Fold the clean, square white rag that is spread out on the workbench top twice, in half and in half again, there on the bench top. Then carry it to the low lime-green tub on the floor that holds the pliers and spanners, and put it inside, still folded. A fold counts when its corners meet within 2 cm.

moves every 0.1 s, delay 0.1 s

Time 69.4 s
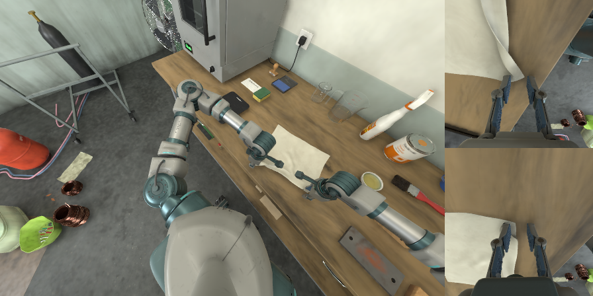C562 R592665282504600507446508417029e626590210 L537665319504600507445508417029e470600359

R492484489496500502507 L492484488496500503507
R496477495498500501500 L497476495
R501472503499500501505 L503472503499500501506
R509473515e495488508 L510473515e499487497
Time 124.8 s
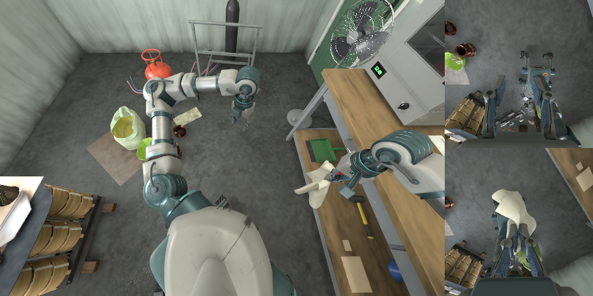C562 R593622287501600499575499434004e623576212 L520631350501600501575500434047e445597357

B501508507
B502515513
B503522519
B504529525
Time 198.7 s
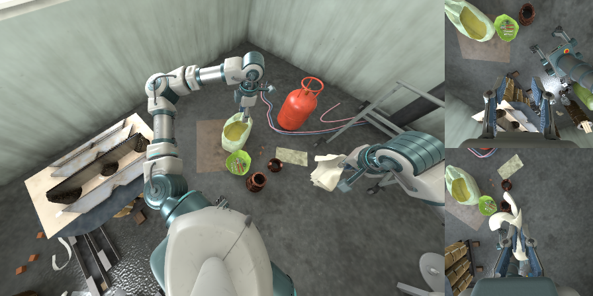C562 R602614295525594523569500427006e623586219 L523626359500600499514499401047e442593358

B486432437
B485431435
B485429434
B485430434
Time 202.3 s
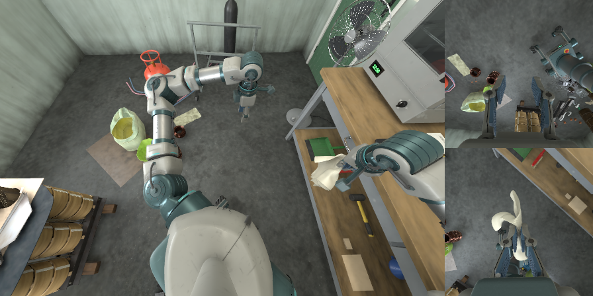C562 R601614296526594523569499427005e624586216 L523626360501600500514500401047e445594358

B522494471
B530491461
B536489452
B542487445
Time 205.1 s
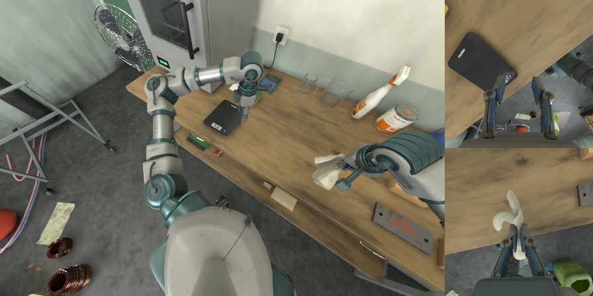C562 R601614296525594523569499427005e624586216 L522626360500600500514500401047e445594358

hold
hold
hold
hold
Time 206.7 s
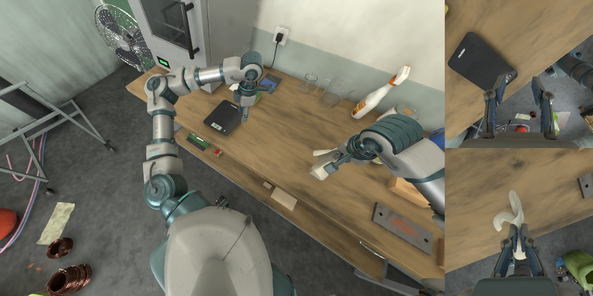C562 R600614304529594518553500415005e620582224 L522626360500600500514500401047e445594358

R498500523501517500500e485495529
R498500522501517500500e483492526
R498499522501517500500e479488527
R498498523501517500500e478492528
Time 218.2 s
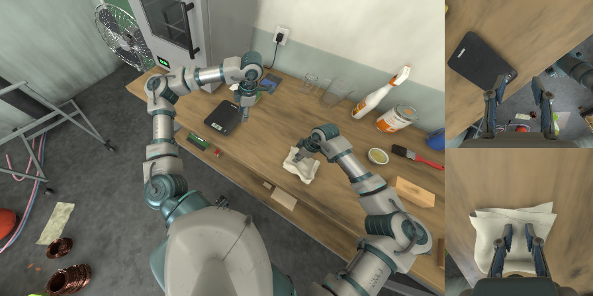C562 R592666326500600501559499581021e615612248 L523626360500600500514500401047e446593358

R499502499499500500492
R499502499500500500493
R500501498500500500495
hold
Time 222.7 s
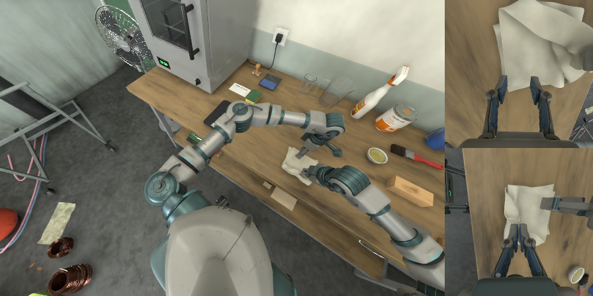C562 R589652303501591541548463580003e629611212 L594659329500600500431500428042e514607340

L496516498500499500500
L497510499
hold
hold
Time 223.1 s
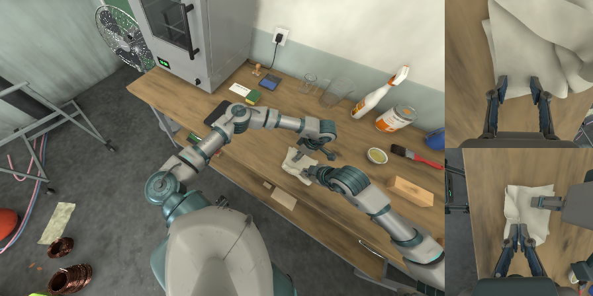C562 R589652303501591541548463580003e629611212 L593666328500600500433500426042e513610341

hold
L499499499
L499500499
L498502500
L498502500
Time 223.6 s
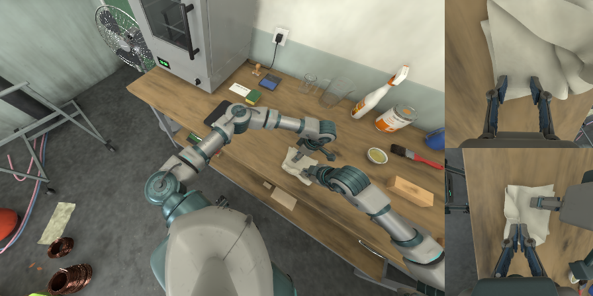C562 R589652303501591541548463580003e629611212 L593667328500600500433500426042e513610341

L498502500
L498502500
L498502500500500500490
L499502499
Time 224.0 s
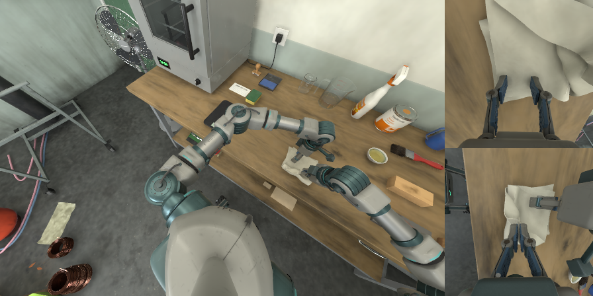C562 R589652303501591541548463580003e629611212 L593668328500600500433500426042e513611341

L500502499499500500490
L500502499499500500490
L499502499500500500490
L498502499500500500490
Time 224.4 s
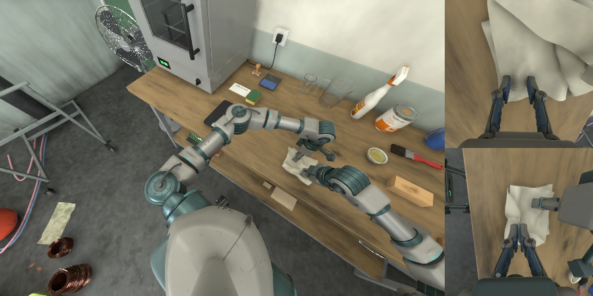C562 R589652303501591541548463580003e629611212 L593668328501600500433500426025e513611341

L497502499499500501490
L497502500499500501492
L497502500500500500493
hold
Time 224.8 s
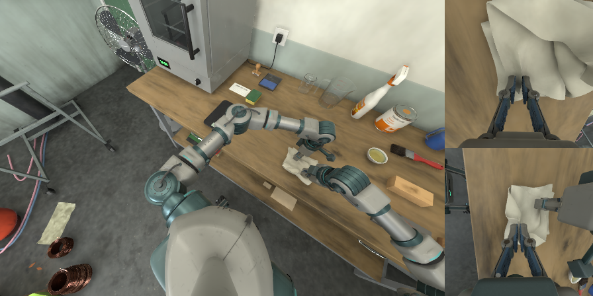C562 R589652303501591541548463580003e629611212 L593668328500600499433500426008e513611341

L498501499
L499501499
hold
L498502499500500500495
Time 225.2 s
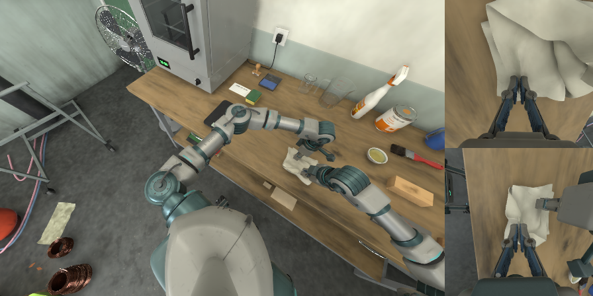C562 R589652303501591541548463580003e629611212 L593668328501600500433500426004e513611341

hold
hold
R501493499500499499500 L496491503499500501500
R503487499499498499500 L494480507499499501500
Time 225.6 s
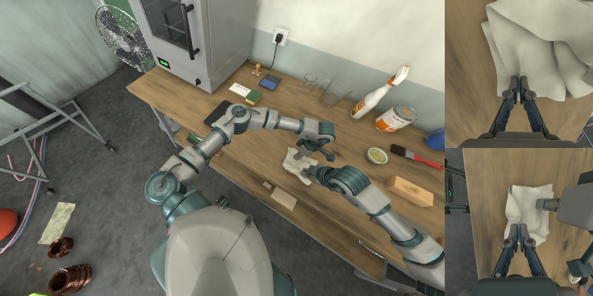C562 R589652303501591541548463580003e629611212 L593668328501600500433501426002e513611341

R505480499498497498500 L493468510
R506474500497495498500 L491460512500499500500
R510466501496493496500 L491456515500498500500
R514462503496490495500 L492457517501498500500
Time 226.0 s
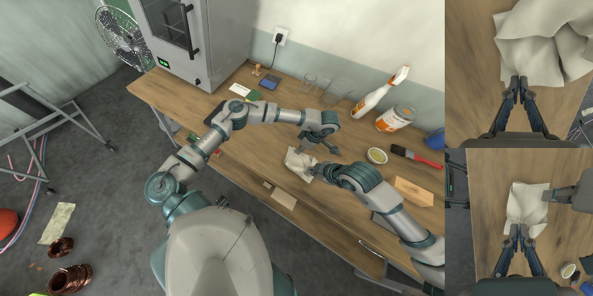C562 R592644302501592539543464583003e628607212 L590656332500600499434500425002e510605343

R514466505495484493500 L493464515501498500500
R511473505495479491500 L493471512502499499500
R509477505496479491500 L492471514503499498500
R510478504497481492500 L491467517503499498500
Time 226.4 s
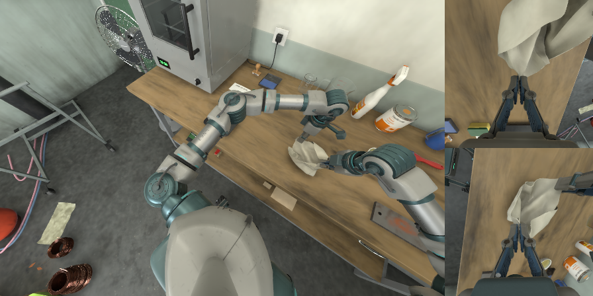C562 R598630304502594533519468593003e627600215 L588640339501600501436501423002e507597343

R511477506496480491500 L491468517503499498500
R513476509496478490500 L493471515503498498500
R512477511496477491500 L495473515504498498500
R512478511496477491500 L495474516504499497500
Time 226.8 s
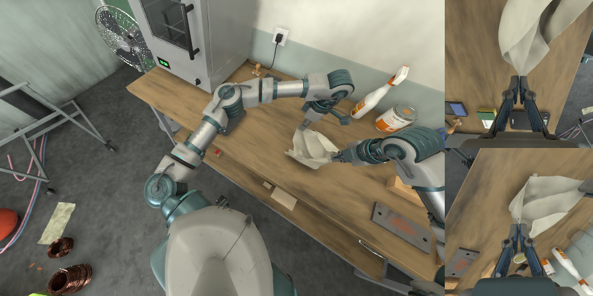C562 R604621307505596528484473595003e625595220 L585627346504600505438507422002e504590344

R510481511497477490500 L495478514504499496500
R509483512498477489500 L496481513505499496500
R509485512498477490500 L496483512505500497500
R511486512497477490500 L497485511505499497500
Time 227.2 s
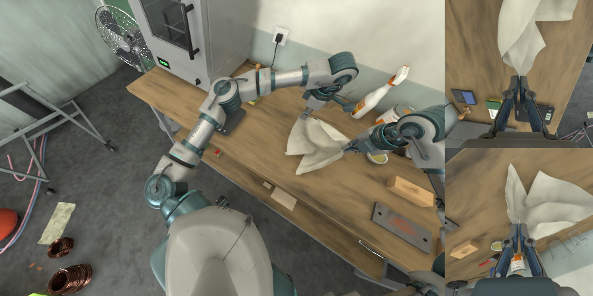C562 R609613312509596525448483584003e622590226 L584617352509599512439515422002e501585344

R511486513497476490500 L497488509504499497500
R510487513498476490500 L497491506502500498500
R510487512498477490500 L497489507503500497500
R510487512498477490500 L497486510504499497500
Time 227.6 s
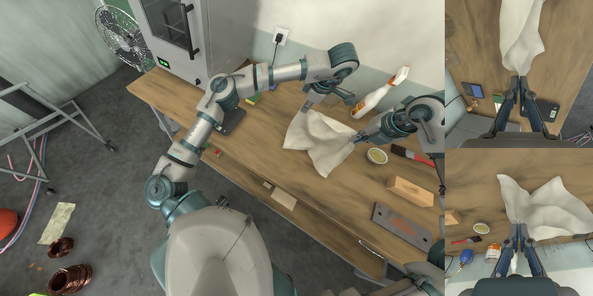C562 R615607318513596525420495560003e619587231 L583612356512598517440521422002e499583344

R510488512498477490500 L497485512505499496500
R510490513497476490500 L497487512505499496500
R510491513497476489500 L498488513505499496500
R509491512498477489500 L500488514506499496500
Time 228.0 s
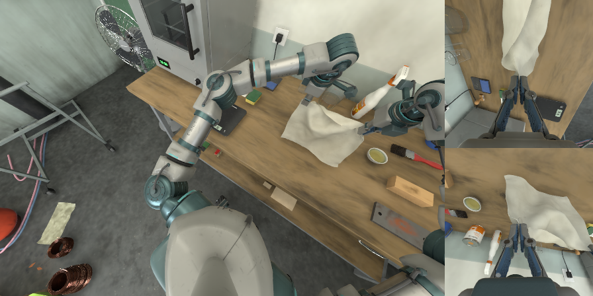C562 R620603323518595527404510528003e615584236 L583607362517596524443529423002e497581344

R508491512498478488500 L500489514506500495500
R508492512498478487500 L500490513506500495500
R508494512498478487500 L500491514506500495500
R509495512498478487500 L500492516506500496500
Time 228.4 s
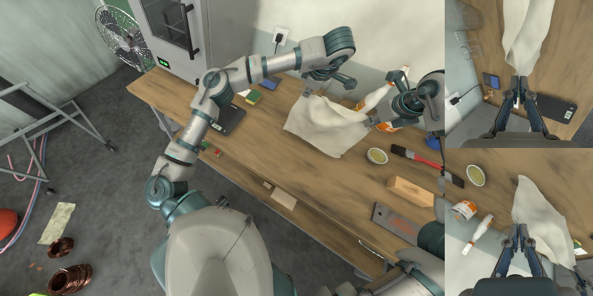C562 R624600329524592530404527493003e613582240 L583602368523592532445539426002e495579345

R510496512498478488500 L501493516506500496500
R509496513499478488500 L502494514506500495500
R508497513499478487500 L501495512506500496500
R508496512498478487500 L501496509505500497500
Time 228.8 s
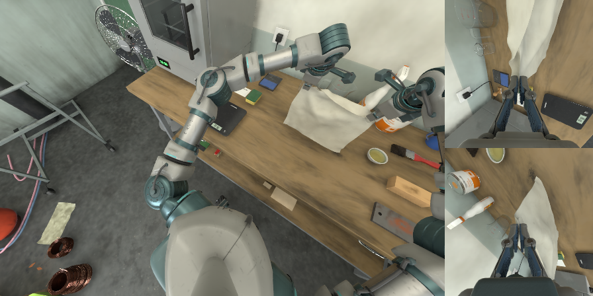C562 R629598335530588536418543462003e611582241 L584600375529587539448549430002e493579346

R507496511498480488500 L500496506503500497500
R506497509499483490500 L500497504502500498500
R504498507499487492500 L500497502502500499500
R503497505499490494500 L500498501
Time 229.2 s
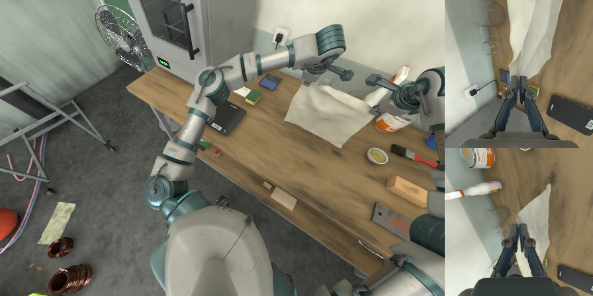C562 R633597340533584543442554439003e611582243 L585599379532584544450554432002e491579347

R500497502500494497500 L500498500501500499500
R499498499 L499498499
hold
hold
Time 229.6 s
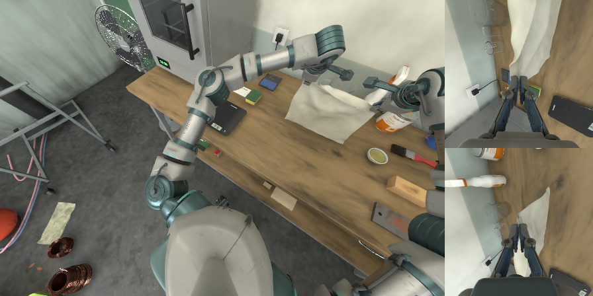C562 R634597342533582546452557433003e611583243 L585599379533583545451556433002e491579347

hold
hold
L499499498
R499498498 L500499497
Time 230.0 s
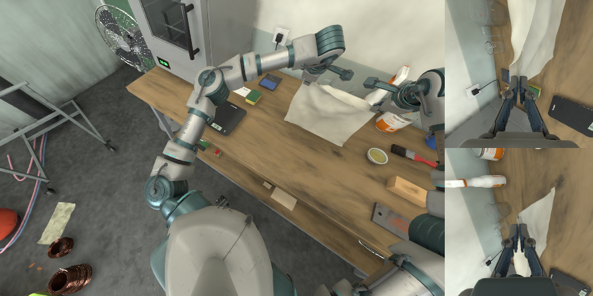C562 R634597342533582546452557433003e611583243 L585599379533583545451556433002e491579347

hold
hold
hold
hold
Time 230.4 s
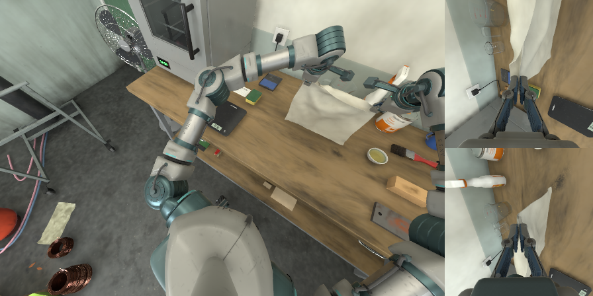C562 R634597342533582546452557433003e611583243 L585599379533583545451556433002e491579347

hold
hold
hold
hold
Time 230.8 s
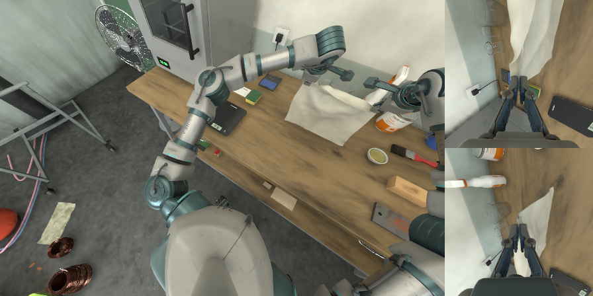C562 R634597342533582546452557433003e611583243 L585599379533583545451556433002e491579347

R493499489498500501500 L492498491498500501500
R486499479496500502500 L485497482496500503500
R480498471494500504500 L479497473494500504500
R477499465493500505500 L475498468493500505500
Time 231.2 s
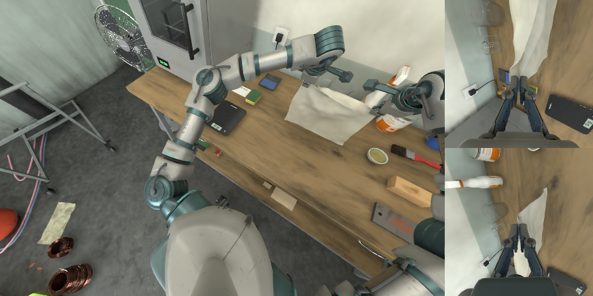C562 R631597338532584544451554432003e612582239 L582599375531585543450553432002e489579347

R476500464493500506500 L473498467493500506500
R476500464492500506500 L473497466492500506500
R476499464491500506500 L473497465491500506500
R475499464491500506500 L472497465492500507500
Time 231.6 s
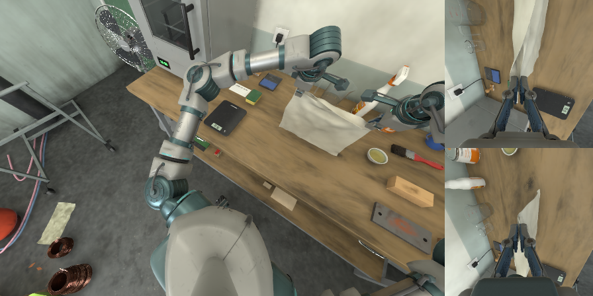C562 R621598323525590535447543427003e617581232 L572598361525591534446542427002e483577349

R474498465491500506500e501493486 L472497465492500507500e489489497
R475498465492500506500e499486483 L472499465492500506500e486486496
R474497464492500506500e498483480 L472498465491500506500e486486495
R473497462491500506500e498485481 L472497465491500506500e488488496
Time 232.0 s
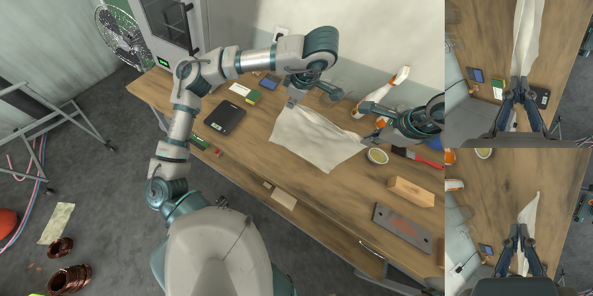C562 R610597308518595524444530423003e618577223 L560597346518596524443529423002e476572349

R473497463491500506500e497485482 L471497464492500506500e489490496
R473497465491500507500e496486483 L470498464492500506500e487488495
R475498465491500507500e496487483 L471499466491500507500e489490496
R479502467491500506500e498492485 L475502471491499507500e494498500
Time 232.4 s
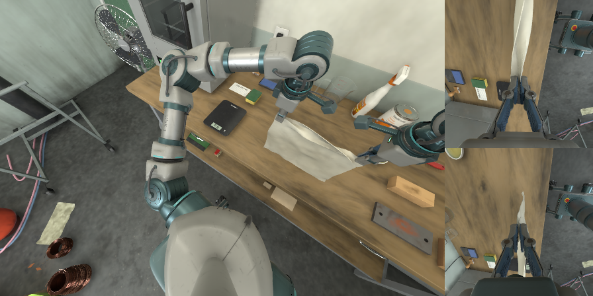C562 R599596292509599512442515420003e617570214 L548597331510599512441516421002e469566347

R491514483491500507500e502503499 L488514487491499507500e502509505
R504527503490500507500e505513514 L503527504491500507500e511517509
R514533517491500506500e505516523 L513533517491500507500e516521510
R517533522492500505500 L516533522493500506500e517522509
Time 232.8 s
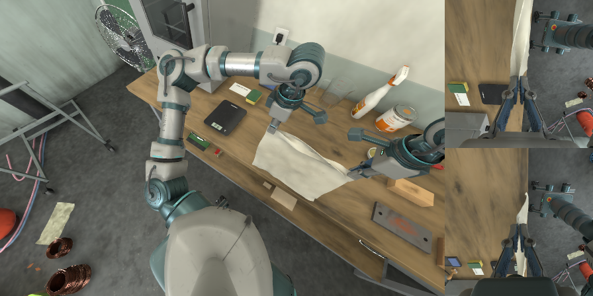C562 R595602286500600500442500419003e618570213 L543603325500600499441500419002e470569349

R516532522494501504500 L515530522494500504500e517520507
R516530522496501503500 L515527522496500503500
R517529523497500502500 L516526523497500502500
R518528524497499501500 L517527525498500502500
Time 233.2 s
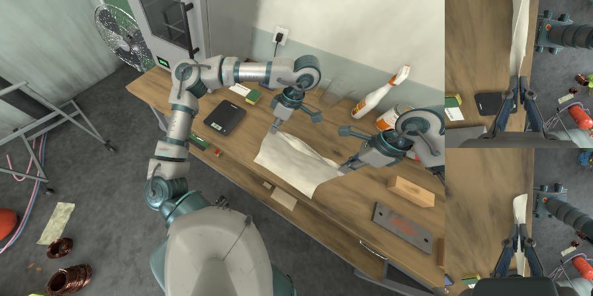C562 R602617295492599490442487420003e618578223 L550617334493599489441487420002e476577351

R518528525497500501500 L518527526498500502500
R518526525498500501500 L519527526498500502500
R519527524499500500500 L519527525499500501500
R519528523 L519527524
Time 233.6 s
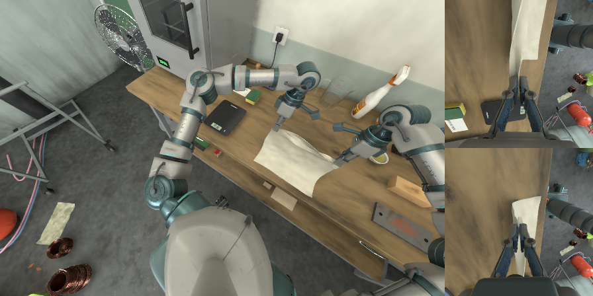C562 R610629306489598485443481420003e617585234 L558629345489598485442481421002e484585352

R518528524502500498500 L518527523503500498500
R518527525504500497500 L517528523504500497500
R518528525505500496500 L517529523505500496500
R518528525505500496500 L518529523505500496500
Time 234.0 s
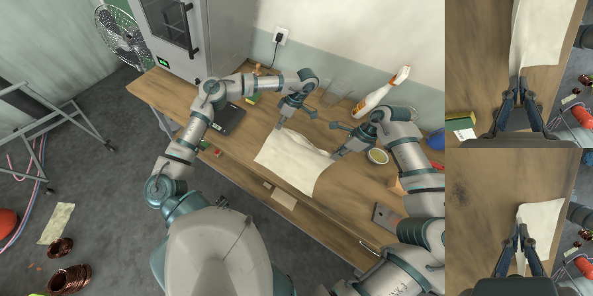C562 R618642317490599487442483420003e613592244 L567641356491599486442484421002e492592351

R518528524505500495500 L517529525505500496500
R518527524506500495500 L515530526506500496500
R517525524506500496500 L514528525506500496500
R514523523505500496500 L513524523505500497500
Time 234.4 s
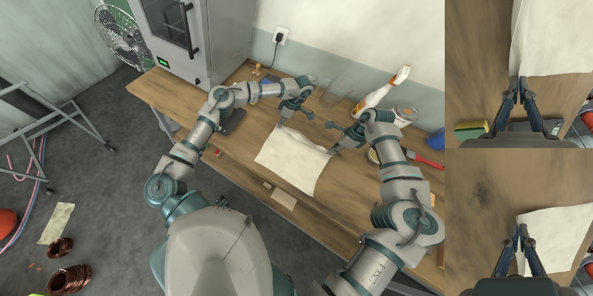C562 R626654328495600493441492419003e608600254 L574655366496600493441492420002e498600349

R511519518504500496500 L511518518505500497500
R509514511503500497500 L508513513
R505506504502500497500 L504506506503500499500
R500501499 L500501501502500499500
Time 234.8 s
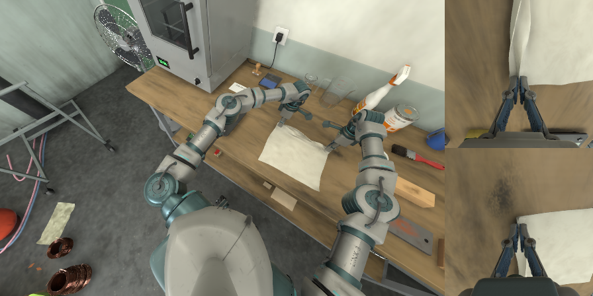C562 R632663337498600498441498419003e597608265 L580664374499600498441498420002e504605346

L499498499
hold
hold
R498499496501500500500
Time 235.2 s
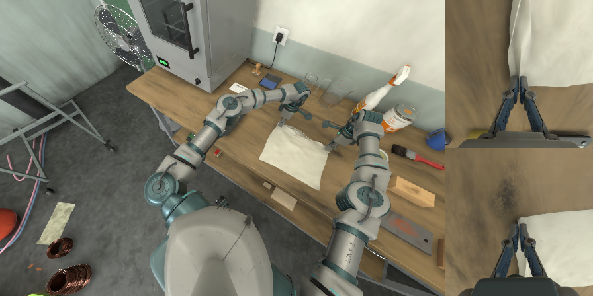C562 R633664338500600499441499419003e596609266 L580664375500600499441500419002e505605346

R498499496501500500515 L499498499500500500515
R498499495502499499500 L501497500502500499500
R497499495504499497525 L502497501504500498524
R498497495505500497500 L502496500505500497500
